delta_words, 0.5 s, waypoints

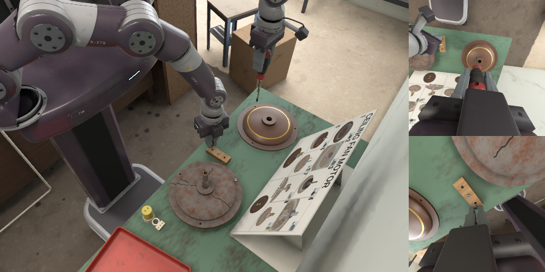R 20 814 588, -1 100 0, -89 -1 -45, 8. L 167 594 710, 0 100 0, 67 0 74, 33. Base. Camera 865, 0 80 60, 100 0 0

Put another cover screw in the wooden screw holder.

R right 1 down 6 tipaway 0 close 8 L right 0 close 10 B500500500
